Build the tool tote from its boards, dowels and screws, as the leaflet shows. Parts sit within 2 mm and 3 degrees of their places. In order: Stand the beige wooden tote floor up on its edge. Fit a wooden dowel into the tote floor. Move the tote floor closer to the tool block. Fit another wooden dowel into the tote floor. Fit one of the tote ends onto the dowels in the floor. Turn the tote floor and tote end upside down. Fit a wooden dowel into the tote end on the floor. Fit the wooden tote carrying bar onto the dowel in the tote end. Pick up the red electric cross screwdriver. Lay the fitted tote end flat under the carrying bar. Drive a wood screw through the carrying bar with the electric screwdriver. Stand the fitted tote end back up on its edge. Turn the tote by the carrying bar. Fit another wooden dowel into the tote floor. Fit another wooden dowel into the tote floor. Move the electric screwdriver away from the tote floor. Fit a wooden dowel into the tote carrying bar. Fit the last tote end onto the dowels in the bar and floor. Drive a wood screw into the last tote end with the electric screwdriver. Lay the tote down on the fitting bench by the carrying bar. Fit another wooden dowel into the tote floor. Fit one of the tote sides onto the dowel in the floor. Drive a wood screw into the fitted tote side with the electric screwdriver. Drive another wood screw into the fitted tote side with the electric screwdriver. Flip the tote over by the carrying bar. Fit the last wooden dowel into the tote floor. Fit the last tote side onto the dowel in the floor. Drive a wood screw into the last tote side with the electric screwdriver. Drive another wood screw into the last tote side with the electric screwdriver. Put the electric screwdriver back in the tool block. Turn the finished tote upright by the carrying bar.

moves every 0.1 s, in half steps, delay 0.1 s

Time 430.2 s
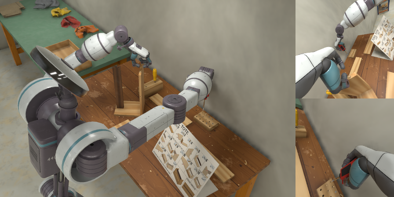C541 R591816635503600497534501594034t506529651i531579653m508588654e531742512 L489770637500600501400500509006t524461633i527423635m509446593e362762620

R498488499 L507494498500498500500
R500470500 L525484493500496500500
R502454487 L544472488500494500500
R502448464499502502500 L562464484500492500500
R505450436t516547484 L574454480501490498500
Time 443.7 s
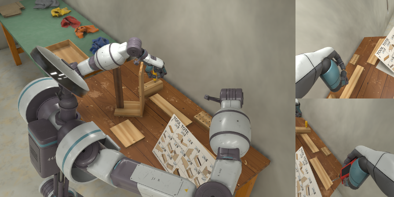C541 R592746501500600500549500587034t506529651i529580653m507588654e551707368 L509770610503600505400503492000t524452632i528429635m509445579e382767620

L388482527497510500500t502496499
L392482535497510500500
L395482544497508500500
L401484556497508500500
L407484565496508499500
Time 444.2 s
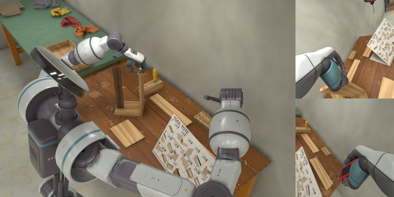C541 R592745501500600500549500587034t506529651i529580653m507588654e551707368 L481766619503600504400503500000t525452632i528429635m509445579e353760619

L414484576496508499500
L420484585497506498500e423452483
L427486588497504498500e435454484
L430484588497504498500
L437490578497504498500
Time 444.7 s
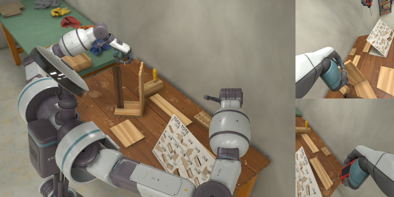C541 R592745501500600500549500587034t506529651i529580653m507588654e551707368 L461762639506600501400506506000t525452632i528429635m509445579e331748615

L450498565
L465516544498502499500
L481536526
L490546513
L498544503
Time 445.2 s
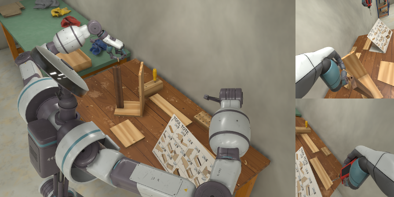C541 R592745501500600500549500587034t506529651i529580653m507588654e551707368 L451766652508600499401508508000t525452632i528429635m509445579e324744612

L498530499
hold
hold
L500500500
hold
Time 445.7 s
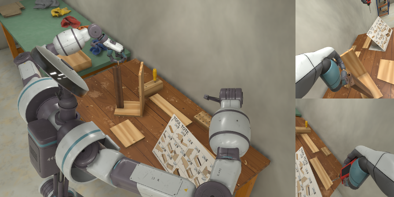C541 R592745501500600500549500587034t506529651i529580653m507588654e551707368 L451771652507600499401507508000t525452632i528429635m509445579e322744611

hold
Rt515547483m499481493
L501500498
hold
hold
